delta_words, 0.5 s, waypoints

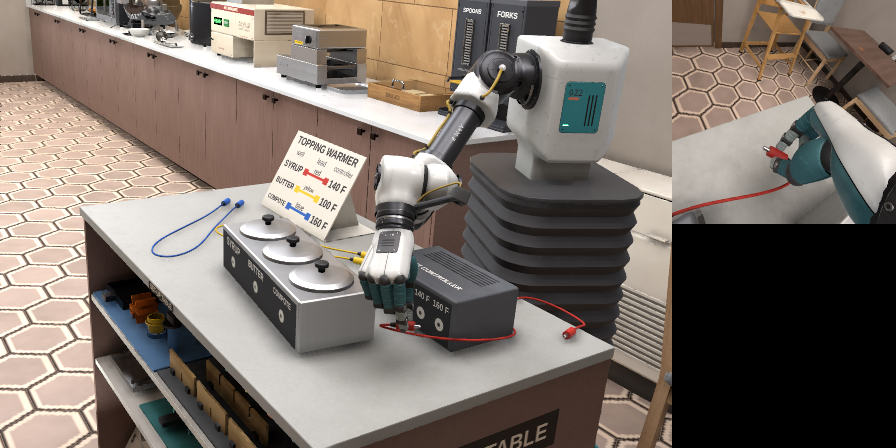R 128 511 1043, 19 98 -7, -36 0 -93, 3, tips 16 33 125, 17 57 126, 6 45 63, -10 43 56, -22 42 51. Base. Camera 600, 2 33 94, 100 -5 0

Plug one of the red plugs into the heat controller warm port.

R left 1 up 5 away 3 ccw 10 close 3t500513496i501486495m500500500r500499501l500500500 B500500500
